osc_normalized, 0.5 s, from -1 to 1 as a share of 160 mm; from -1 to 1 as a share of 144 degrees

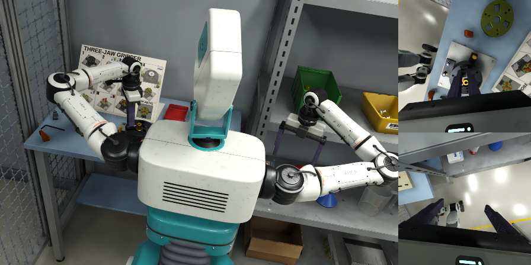R 349 -320 182, 0 0 -100, -34 -94 0, 128. L 483 343 110, 0 0 -100, 85 52 0, 15. Base. Camera -704 -26 969, 81 5 -58, 15 -98 12

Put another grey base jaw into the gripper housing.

[0.000, 0.000, 0.000, 0.000, 0.000, 0.000, -1.00, -0.017, 0.000, -0.025, 0.000, 0.000, 0.006, 1.00, 0.000, 0.000, 0.000]
